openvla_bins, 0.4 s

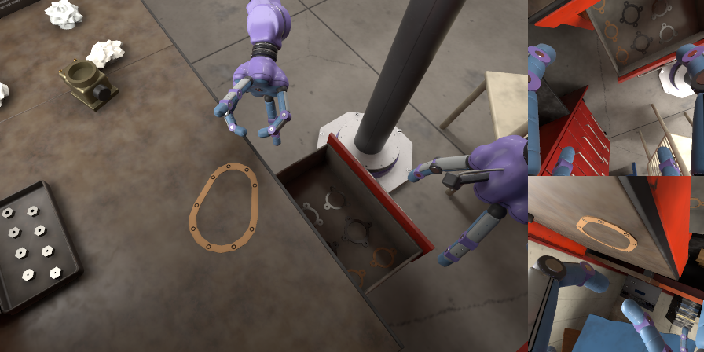R -27 -91 789, -15 99 -5, 90 11 -42, 31, tips 0 -26 163, 146 0 157, 0 25 162, -146 0 157. L 370 58 606, 2 45 89, -79 -54 29, 195, tips 0 110 179, 110 0 179, 0 -110 179, -110 0 179. Camera 1635, -2 -45 -89

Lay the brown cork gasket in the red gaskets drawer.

132 147 136 179 120 130 40 128 128 128 128 128 128 128 128 128 128 128 128 128 128 128 128 128 128 255 128 128 128 128 128 128 128 128 128 128 128 128
